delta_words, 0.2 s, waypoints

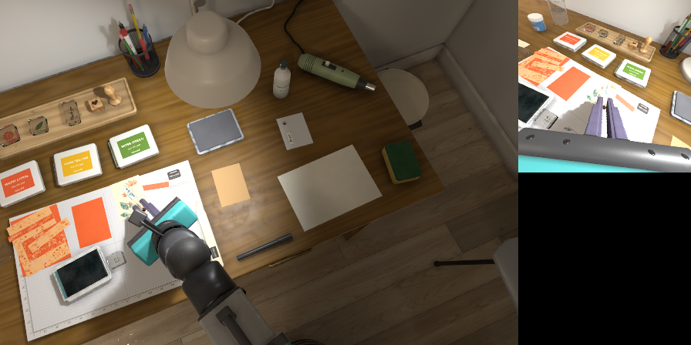R -253 843 216, -53 69 50, 69 0 73, 9. Camera 900, 1 94 33, 100 -1 0

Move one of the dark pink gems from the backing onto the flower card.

R left 5 down 5 away 5 close 3
